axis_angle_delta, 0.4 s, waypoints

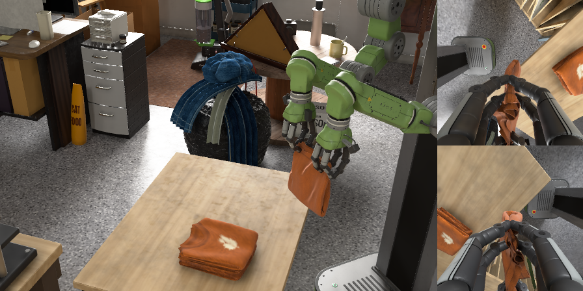R 434 -62 228, 0 6 -100, -100 0 0, 0, tips 19 -4 147, 18 5 147, -18 10 146, -18 -7 143. L 431 92 230, 1 -6 -100, 100 0 1, 0, tips 18 2 147, 18 -7 148, -18 -8 148, -18 10 147. Base. Camera 1228 1076 1024, -36 -78 -50, -91 42 1

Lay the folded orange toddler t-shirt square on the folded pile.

right position: 0.1 -0.1 0.0; rotation: 0.47 0.62 -0.63 0.1; thumb: 0.0 2.7 -1.8; index: 0.0 -4.0 -2.9; middle: 0.0 -3.4 -2.2; ring: 0.0 3.0 -1.9
left position: 0.1 -0.1 0.0; rotation: 0.27 0.63 -0.72 0.1; thumb: 0.0 -2.7 -1.8; index: 0.0 4.0 -2.9; middle: 0.0 4.0 -2.9; ring: 0.0 -4.0 -2.8
base: 0.5 1.7 -1.5
